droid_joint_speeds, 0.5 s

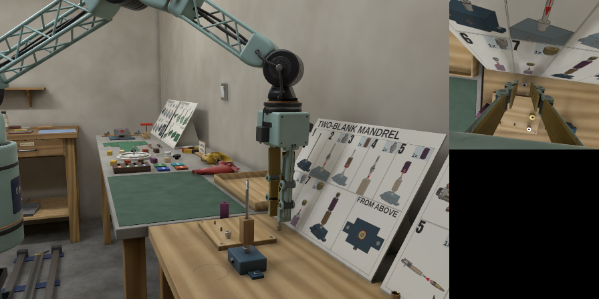R joints 38 61 63 0 56 -39, 818 -622 55, -1 0 -100, 1 -100 0, 37. Torso joints 176. Camera 394 -1458 346, 32 94 -15, 95 -32 0

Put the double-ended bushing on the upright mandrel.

[0.00, 0.04, 0.00, 0.00, -0.04, 0.00, 0.79, 0.000]
